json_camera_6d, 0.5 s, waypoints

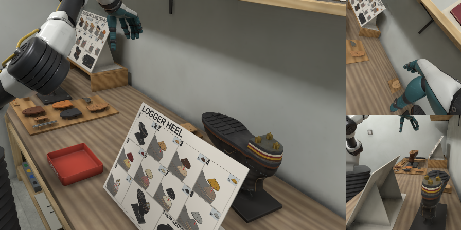R -166 -242 1025, 4 85 52, 33 -51 80, 96, tips 15 -12 123, 21 106 124, 4 106 125, -13 107 122, -28 104 102. Base. Camera 658, 4 -90 -44
{"arm": {"position": [-0.166, -0.242, 1.025], "rotation": [-0.944, -0.134, 0.301, 0.327, -0.505, 0.799], "gripper": 0.096, "thumb": [0.015, -0.012, 0.123], "index": [0.021, 0.106, 0.124], "middle": [0.004, 0.106, 0.125], "ring": [-0.013, 0.107, 0.122], "little": [-0.028, 0.104, 0.102]}, "base": [0.000, 0.000, 0.000]}

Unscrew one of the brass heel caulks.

{"arm": {"position": [-0.026, -0.165, 1.099], "rotation": [-0.792, -0.291, 0.536, 0.605, -0.487, 0.630], "gripper": 0.096, "thumb": [0.015, -0.012, 0.123], "index": [0.021, 0.106, 0.124], "middle": [0.004, 0.106, 0.125], "ring": [-0.013, 0.107, 0.122], "little": [-0.028, 0.104, 0.102]}, "base": [0.000, 0.000, 0.001]}
